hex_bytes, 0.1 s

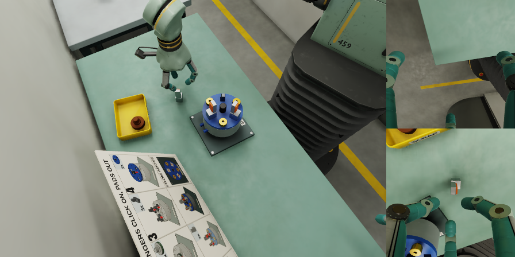R -80 565 437, 1 100 -1, 55 0 84, 39, tips 0 -28 147, 24 13 147, -24 14 146. L 386 471 -28, 0 100 0, -73 0 69, 142, tips 0 82 147, 71 -41 147, -71 -41 147. Base. Camera 689, -6 90 43, 100 6 0

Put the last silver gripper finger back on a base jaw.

80C803814800800800BA4800800800800800800800800800800800800800800800000800800800800800800800800800800800800
